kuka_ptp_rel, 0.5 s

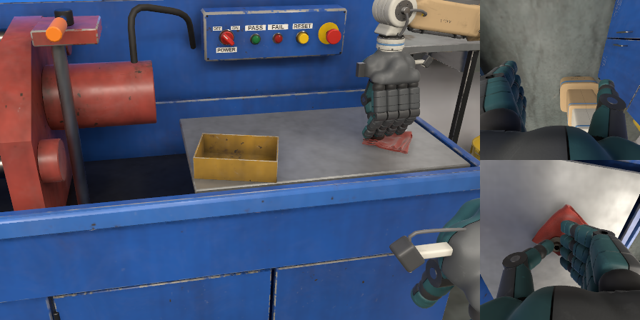R joints 7 39 95 -136 100 90, 425 -434 39, 0 8 -100, -9 99 8, 12, tips 0 -26 179, 43 11 183, 14 11 183, -14 11 183, -43 11 183. L joints 49 12 50 14 -98 96, 657 243 88, 0 0 -100, 0 -100 0, 156, tips 0 97 180, 43 -93 183, 14 -93 183, -14 -93 183, -43 -93 183. Torso joints 600. Camera 968 536 495, -18 -87 -46, -98 20 1

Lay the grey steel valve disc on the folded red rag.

R: PTP_REL {A1 0.01, A2 0.01, A3 -0.08, A4 0.01, A5 -0.04, A6 -0.05}
R: GRIP(15.9)
R: SET_thumb({thumb_x 0.0, thumb_y -10.7, thumb_z 2.0})
R: SET_index({index_x 0.0, index_y 6.8, index_z 1.7})
R: SET_middle({middle_x 0.0, middle_y 6.8, middle_z 1.7})
R: SET_ring({ring_x 0.0, ring_y 8.1, ring_z 2.6})
R: SET_little({little_x 0.0, little_y 6.8, little_z 1.7})
